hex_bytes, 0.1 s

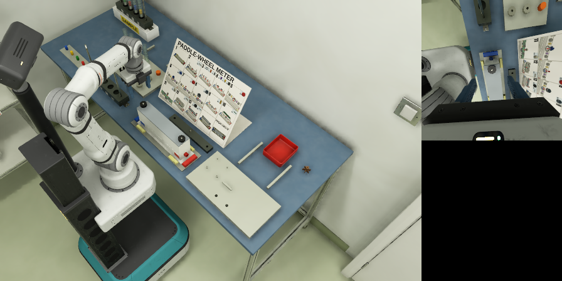R -283 1150 1027, 0 100 0, 76 0 66, 70. Base. Camera 1356, 0 83 56, 100 0 0

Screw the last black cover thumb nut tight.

7FE7FE7FA8008008005CE800800800
